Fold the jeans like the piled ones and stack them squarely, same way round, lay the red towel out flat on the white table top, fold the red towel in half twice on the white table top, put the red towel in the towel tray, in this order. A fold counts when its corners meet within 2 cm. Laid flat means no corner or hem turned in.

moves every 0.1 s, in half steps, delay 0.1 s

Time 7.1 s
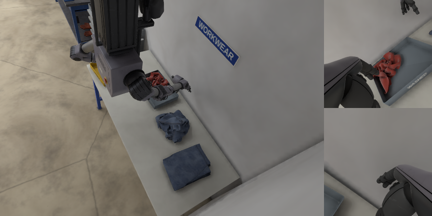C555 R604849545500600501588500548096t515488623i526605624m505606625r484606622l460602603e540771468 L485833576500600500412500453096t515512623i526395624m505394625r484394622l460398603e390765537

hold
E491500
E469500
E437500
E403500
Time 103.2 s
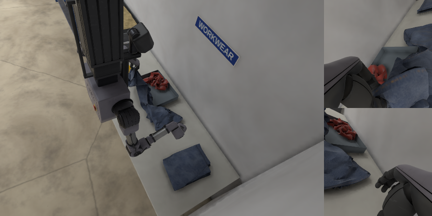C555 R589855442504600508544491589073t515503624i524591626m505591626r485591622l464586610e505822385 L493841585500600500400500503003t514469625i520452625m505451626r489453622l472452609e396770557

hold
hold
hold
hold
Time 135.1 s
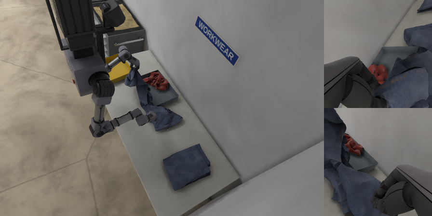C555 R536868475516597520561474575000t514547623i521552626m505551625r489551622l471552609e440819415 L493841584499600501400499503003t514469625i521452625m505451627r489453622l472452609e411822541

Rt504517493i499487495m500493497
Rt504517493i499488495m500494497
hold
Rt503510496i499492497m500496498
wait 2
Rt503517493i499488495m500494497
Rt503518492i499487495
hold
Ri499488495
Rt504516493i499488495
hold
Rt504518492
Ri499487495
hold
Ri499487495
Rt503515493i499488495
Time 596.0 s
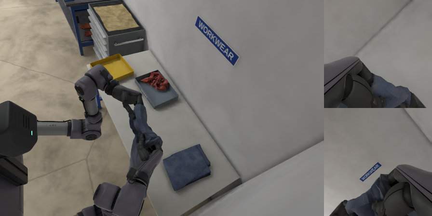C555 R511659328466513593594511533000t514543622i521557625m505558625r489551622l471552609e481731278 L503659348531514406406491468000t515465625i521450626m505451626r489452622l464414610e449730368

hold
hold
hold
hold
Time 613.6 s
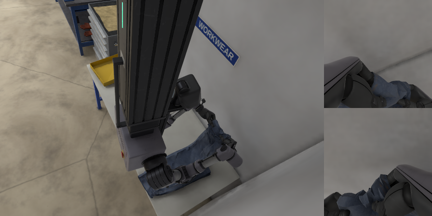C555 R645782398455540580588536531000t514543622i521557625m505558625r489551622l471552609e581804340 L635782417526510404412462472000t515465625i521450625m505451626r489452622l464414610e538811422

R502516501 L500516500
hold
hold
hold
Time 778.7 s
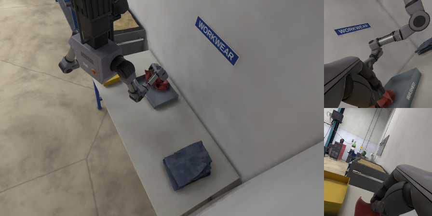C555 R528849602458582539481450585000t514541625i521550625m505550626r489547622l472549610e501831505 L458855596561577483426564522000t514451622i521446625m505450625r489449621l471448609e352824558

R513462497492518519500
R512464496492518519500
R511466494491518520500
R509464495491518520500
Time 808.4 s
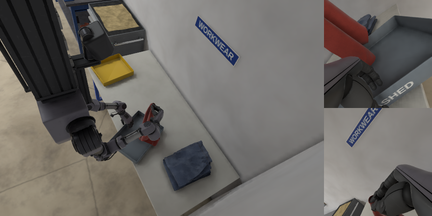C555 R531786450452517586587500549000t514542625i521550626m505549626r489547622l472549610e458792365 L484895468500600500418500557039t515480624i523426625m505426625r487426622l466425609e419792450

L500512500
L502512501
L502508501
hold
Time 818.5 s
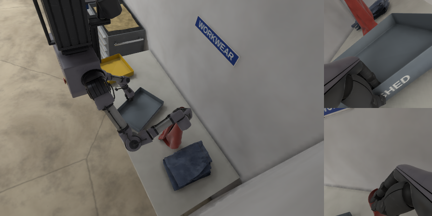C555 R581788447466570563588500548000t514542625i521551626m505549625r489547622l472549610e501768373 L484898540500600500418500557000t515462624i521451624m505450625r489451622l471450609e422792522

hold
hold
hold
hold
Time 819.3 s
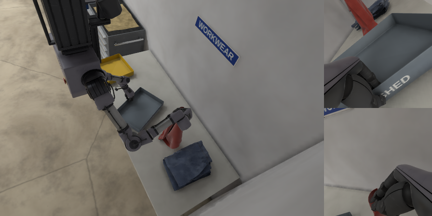C555 R581788447466570563588500548000t514542625i521551626m505549625r489547622l472549610e501768373 L484898540500600500418500557000t515462624i521451624m505450625r489451622l471450609e422792522

hold
hold
hold
hold
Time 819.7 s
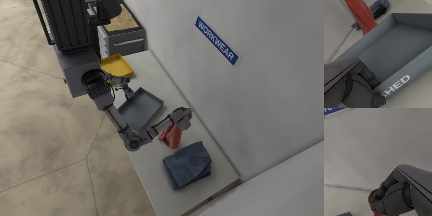C555 R581788447466570563588500548000t514542625i521551626m505549625r489547622l472549610e501768373 L484898540500600500418500557000t515462624i521451624m505450625r489451622l471450609e422792522

hold
hold
hold
hold
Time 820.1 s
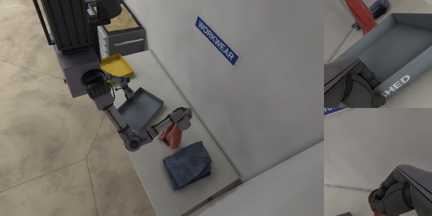C555 R581788447466570563588500548000t514542625i521551626m505549625r489547622l472549610e501768373 L484898540500600500418500557000t515462624i521451624m505450625r489451622l471450609e422792522

Lt505469485r501509495
hold
hold
hold
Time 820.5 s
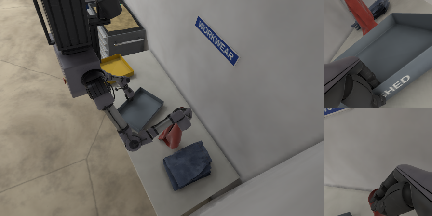C555 R581788447466570563588500548000t514542625i521551626m505549625r489547622l472549610e501768373 L484898540500600500418500557000t515462624i521451624m505450625r489451622l471450609e422792522

hold
hold
hold
hold
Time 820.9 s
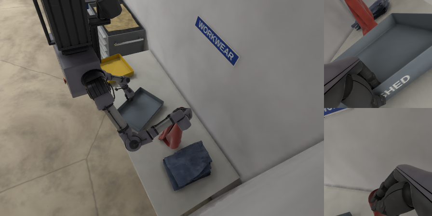C555 R581788447466570563588500548000t514542625i521551626m505549625r489547622l472549610e501768373 L484898540500600500418500557000t515462624i521451624m505450625r489451622l471450609e422792523

hold
hold
hold
hold
hold
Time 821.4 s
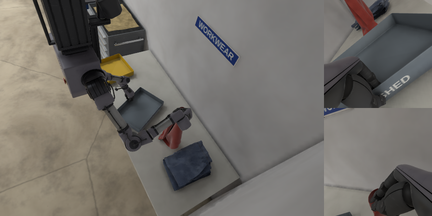C555 R581788447466570563588500548000t514542625i521551626m505549625r489547622l472549610e501768373 L484898540500600500418500557000t515462624i521451624m505450625r489451622l471450609e422792523

hold
L500500504500490500500
L500500509500480500500
L499500513500474500500
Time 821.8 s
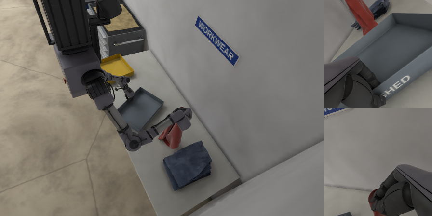C555 R581788447466570563588500548000t514542625i521551626m505549625r489547622l472549610e501768373 L484898540500600500417500556000t515463624i521451624m505450625r489451622l471450609e421792522

L499500513500474500500i499515492l500502499
L499500513500474500500
L500500512500474500500
L501500510500474500500
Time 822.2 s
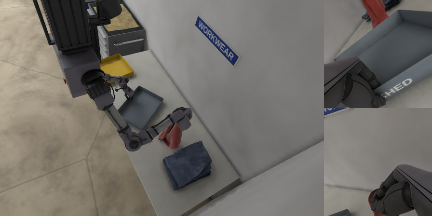C555 R581788447466570563588500548000t514542625i521551626m505549625r489547622l472549610e501768373 L484898542500600500409500541000t515463624i521452624m505450625r489450622l471448609e418793520

L501500510500474500500
L500500509500474500500
L499500511501474498500
L500500512501474498500
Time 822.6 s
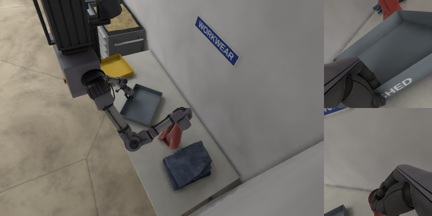C555 R581788447466570563588500548000t514542625i521551626m505549625r489547622l472549610e501768373 L484898545499600500403500524000t515463624i521452624m505450625r489450622l471448609e415794518

L500500512502474501500
L500500512502474501500
L500500509500474500500t506468484i499514493l500502499
L499500511500474500500
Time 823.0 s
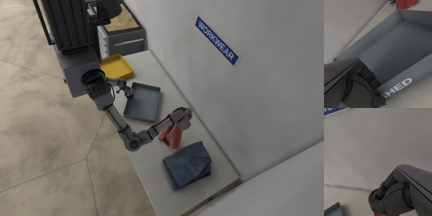C555 R581788447466570563588500548000t514542625i521551626m505549625r489547622l472549610e501768373 L484898547499600500400499505000t515463624i521452624m505450625r489450622l471448609e413794515

L500500509500474500500
L501500507501472498500
L501500507501472498500
L500500509500474500500
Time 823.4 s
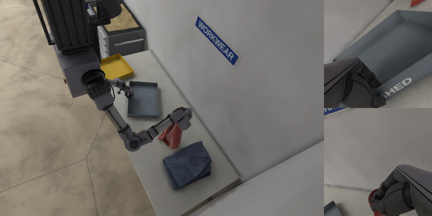C555 R581788447466570563588500548000t514542625i521551626m505549625r489547622l472549610e501768373 L484898549500600500401500489000t515463624i521451624m505450625r489450622l471448609e413794513

L499500511502474501500
L499500511502474501500
L500500509500474500500
L500500509500474500500
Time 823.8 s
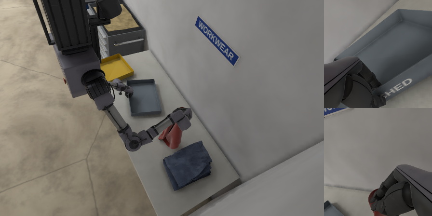C555 R580788447466570563588500548000t514542625i521551626m505549625r489547622l472549610e501768373 L484898551499600500405499470000t515463624i521452624m505450625r489450622l471448609e414794510

L499500511503472499500
L499500511501474498500
L498500508500476500500t507467484i499512494r501511494l501502499
L497500505500482500500
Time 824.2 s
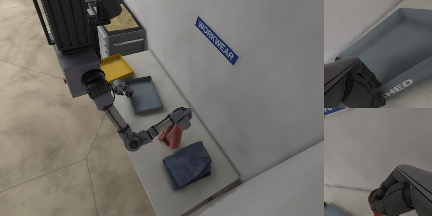C555 R581788447466570563588500548000t514542625i521551626m505549625r489547622l472549610e501768373 L485898553500600500411500454000t514464624i520452624m505450625r489449622l471447609e415794511

R498500499 L495500502
hold
hold
hold
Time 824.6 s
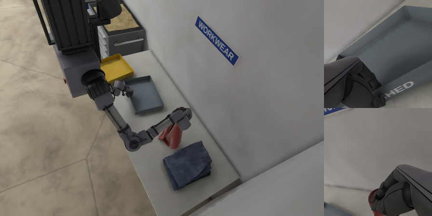C555 R580788447466570563588500548000t514542625i521551626m505549625r489547622l472549610e501768372 L485898553499600501413500450000t514464624i520453623m505450624r489448622l470446609e415794511

hold
R497500498 Li499510495m500507496r501511494l502503499 B502500500
R491500495 B504499500
R488500493 B507499500
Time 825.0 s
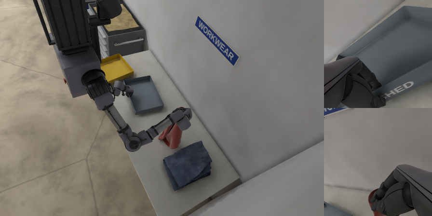C555 R580788447466570563588500548000t514542625i521551626m505549625r489547622l472549610e501768372 L485898553499600501413500450000t514464624i520453623m505450624r489449622l470446609e415794512

R486498492 B509499500
R481498494 B511499500
R480498491 B512498500
R475500488 B513498500
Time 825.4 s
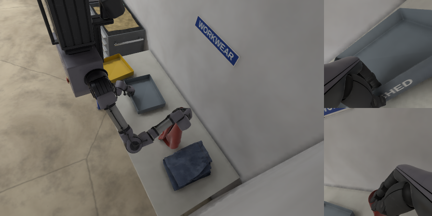C555 R580788447466570563588500548000t514542625i521551626m505549625r489547622l472549610e502766369 L488898554499600500414500450000t515464624i520452624m505450624r489450621l471447609e418794513

R475498488 Lr501509495l502501500 B514498500
R472500489 Lt507467484l502501500 B515498500
R472500489 Ll502501500 B516498500
R471498486 Lt507467484l502501500 B517498500
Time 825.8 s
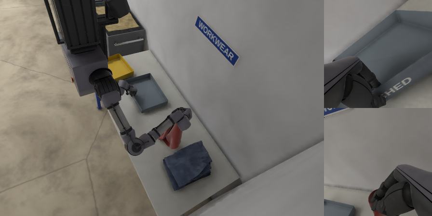C555 R580788447466570563588500548000t514542625i521551626m505549625r489547622l472549610e504762363 L494898556499600500414500449000t515463624i521452624m505451624r489450621l471449609e424794515

R471498486 Li499512494l502501500 B516499500
R470500488 B516499500
R470500488 B515498500
R472498489 B515498500
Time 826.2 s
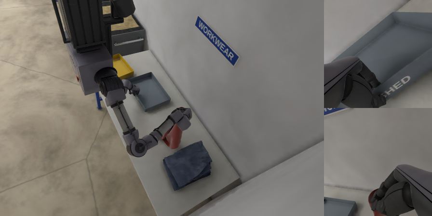C555 R580789447466570563588500548000t514542625i521551626m505549625r489547622l472549610e507754358 L500898559499600500414500449000t516463624i521451624m505451624r489451621l471450609e430794518

R476498489 B513498500
R478500490 B512499500
R483500493 B510499500
R485500494 B509499500
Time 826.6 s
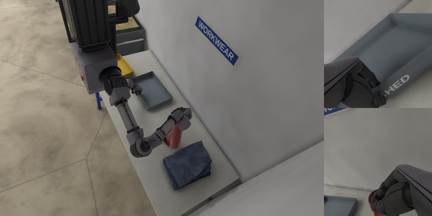C555 R580788447466570563588500548000t514542625i521551626m505549625r489547622l472549610e512742353 L505898561500600500414500449000t516463624i521451624m505451624r489451620l471450609e435794520

R489500496 Li499514493r500506496 B506499500
R493500496 B504499500
R495500497
hold
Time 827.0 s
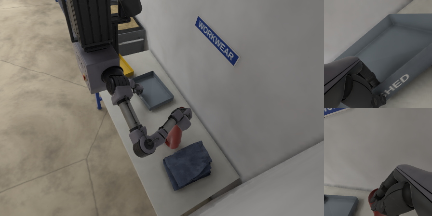C555 R580788447466570563588500548000t514542625i521551626m505549625r489547622l472549610e516735351 L508898562500600500414500449000t516462624i521450624m505451624r489451620l471450609e438794521

hold
hold
L500500500500500500500t505469484i499515493r500505497
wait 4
B506500500
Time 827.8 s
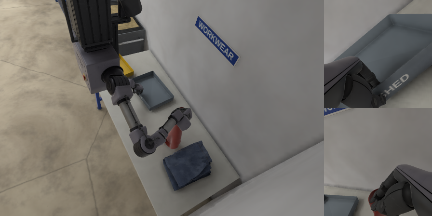C555 R580788447466570563588500548000t514542625i521551626m505549625r489547622l472549610e516733351 L508898562500600500414500449000t516462624i521450625m505450624r489451620l471450609e438794521

Lr500504498 B519500500
B533501499
B536501499
B528501499
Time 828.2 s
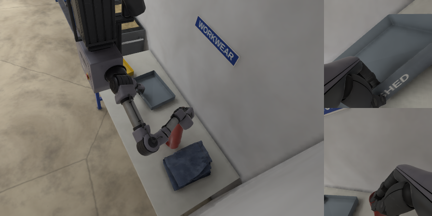C555 R588788452466570563588500548000t514542625i521551626m505549625r489547622l472549610e526733356 L516898566500600500414500449000t516462624i521450625m505451624r489451620l471450609e447794526

hold
hold
Li499517492m500508496r500503498
hold
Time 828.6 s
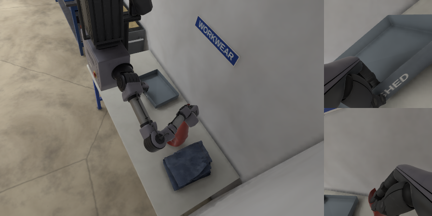C555 R593788454466570563588500548000t514542625i521551626m505549625r489547622l472549610e528733358 L521898569500600500414500449000t516462623i521450625m505450624r489451620l471450609e450794528

hold
hold
L500500500
hold
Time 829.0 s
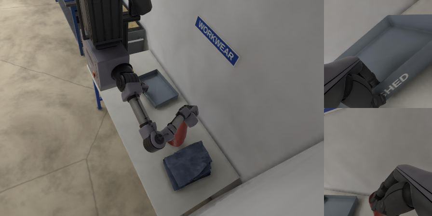C555 R592788454466570563588500548000t514542625i521551626m505549625r489547622l472549610e528733358 L520898569500600500414500449000t516462623i521449625m505450625r489451620l471450609e450794528

hold
Lt504470485i499518491m500508495r500502499
hold
hold
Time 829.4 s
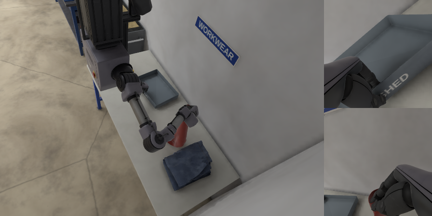C555 R592788454466570563588500548000t514542625i521551626m505549625r489547622l472549610e528733358 L520898569500600500414500449000t516462623i521450625m505450624r489451620l471450609e450794528

hold
hold
hold
hold
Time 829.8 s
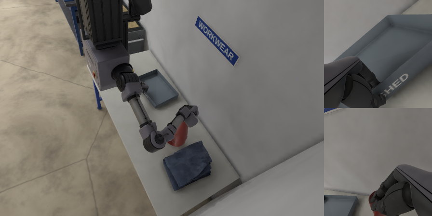C555 R592788454466570563588500548000t514542625i521551626m505549625r489547622l472549610e528733358 L520898569500600500414500449000t516462623i521450625m505450624r489451620l471450609e450794528

hold
Lt503473488i499516492m500507496r500501500
Lt501487496i499508497m500503499
Lt501500500i500499500m500499500r500500499
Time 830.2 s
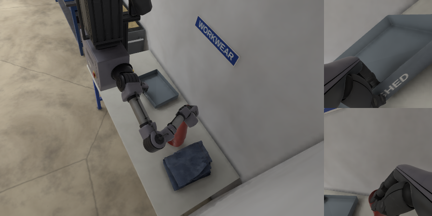C555 R592788454466570563588500548000t514542625i521551626m505549625r489547622l472549610e528733358 L520898569500600500414500449000t516462623i521450625m505450624r489451620l471450609e450794528

Lt500500499r500499500l500499500
Lt500500499i500499500
Lt500500499i500499500m500499500r500498500l500498500
Lt500501500i500498500m500498500r500498500l499497500
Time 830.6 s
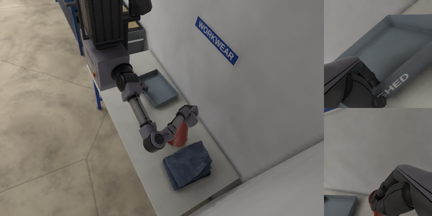C555 R592788454466570563588500548000t514542625i521551626m505549625r489547622l472549610e528733358 L520898569500600500414500449001t516464624i521448625m505449624r489450620l471449609e450794528

Lt500505500i501492500m500493500r499493500l499495500
Lt500509501i501488500m500489501r499491501l498492500
Lt499511501i501487500m500487501r499487501l498488501
Lt499511500i501488500m500487500r499486502l497485501
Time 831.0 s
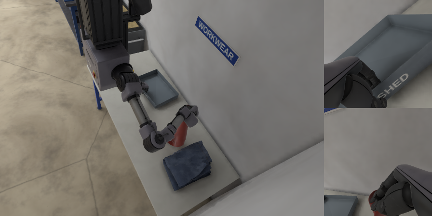C555 R592788454466570563588500548000t514542625i521551626m505549625r489547622l472549610e528733358 L520898569500600500414500449012t516469624i522441625m505442625r488443620l470444609e450794528

Lt499511500i501489500m500488500r499486501
Lt500507500m500491500r499490501l498491500
Lt500503500l499493500
Lr500498500
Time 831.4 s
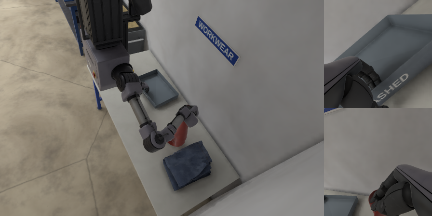C555 R592788454466570563588500548000t514542625i521551626m505549625r489547622l472549610e528733358 L520898569500600500414500449041t515482624i523426625m505426625r487426622l467427610e450794528

Lt500499500
hold
hold
hold
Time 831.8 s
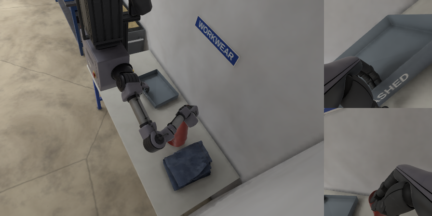C555 R592788454466570563588500548000t514542625i521551626m505549625r489547622l472549610e528733358 L520898569500600500414500449042t515482624i523425625m505425625r487425622l466424610e450794528

hold
hold
hold
hold
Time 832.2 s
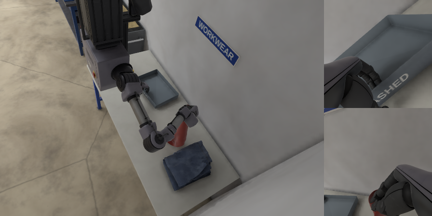C555 R592788454466570563588500548000t514542625i521551626m505549625r489547622l472549610e528733358 L520898569500600500414500449041t515482624i523425625m505425625r487425622l466424610e450794528

hold
L498500499
hold
L499500497
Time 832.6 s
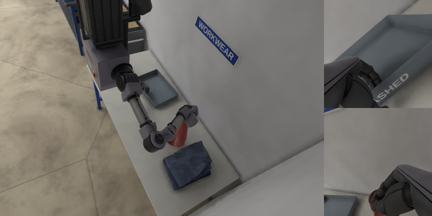C555 R592788454466570563588500548000t514542625i521551626m505549625r489547622l472549610e528733358 L520898569500600500414500449041t515482624i523425625m505425625r487425622l466424610e450794528

hold
hold
hold
L501484503t500502500i500498500m500498500r500498500l500498500
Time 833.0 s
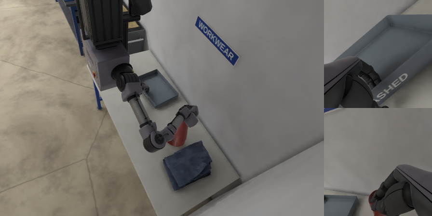C555 R592788454466570563588500548000t514542625i521551626m505549625r489547622l472549610e528733358 L520898569500600500414500449041t515482624i523425625m505425625r487425622l466424610e450794528

L501468503t500506500i501494500m500495500r500495500l499495500
L502460497t500508500i501492500m500493500r499493500l499493500
L499460497t500506500
L499448502498500499500
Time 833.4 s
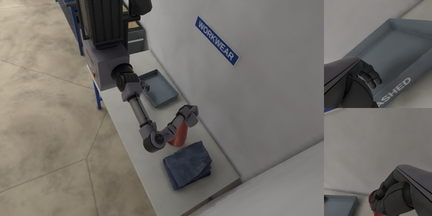C555 R592788454466570563588500548000t514542625i521551626m505549625r489547622l472549610e528733358 L520892569500600500414500449054t515488624i524419625m505419625r486419622l465418610e445795521

L500430504495500497500
L498418508490502494500
L500412509483504490500
L500412512477504487500
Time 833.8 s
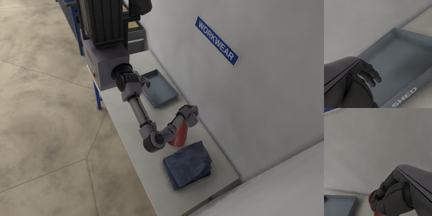C555 R592788454466570563588500548000t514542625i521551626m505549625r489547622l472549610e528733358 L520879569502600496414500450057t515489624i524417625m505417625r486417622l464417610e439795518

L500410512476504486500
L500410512476504486500
L499410513474504485500
L504412514473502487500
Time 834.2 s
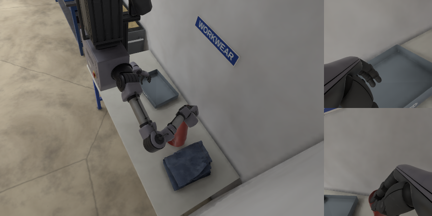C555 R592788454466570563588500548000t514542625i521551626m505549625r489547622l472549610e528733358 L520860571511597480412501452057t515489624i524417625m505417625r486417622l464417610e431795521

L511414513473500487500
L517414510471500486500
L516414512472500484500
L516416512474500485500
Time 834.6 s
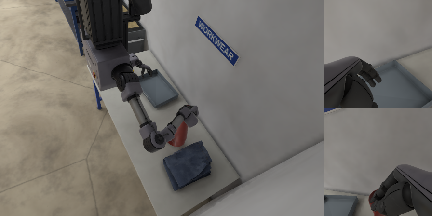C555 R592788454466570563588500548000t514542625i521551626m505549625r489547622l472549610e528733358 L522841572520590462412500453057t515489624i524417625m505417625r486417622l464417610e425795532

L516416512474500485500
L517416510473500487500
L517416510473500487500
L517418510474500485500
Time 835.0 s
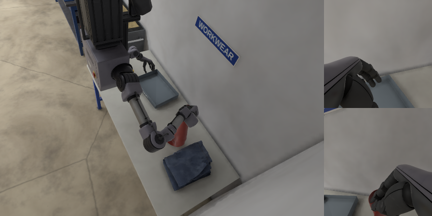C555 R592788454466570563588500548000t514542625i521551626m505549625r489547622l472549610e528733358 L526823573529579446411501454057t515489624i524417625m505417625r486417622l464417610e422793545

L517418510474500485500
L514436508479498488500
L507468504
L501494498497500498500
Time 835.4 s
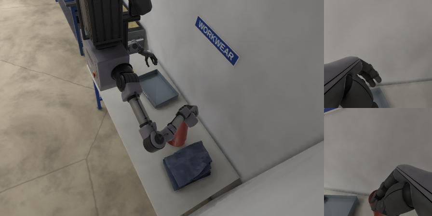C555 R592788454466570563588500548000t514542625i521551626m505549625r489547622l472549610e528733358 L530806575536566434412501453057t515489624i524417625m505417625r486417622l464417610e419789557

hold
hold
hold
R499500502 B500499500
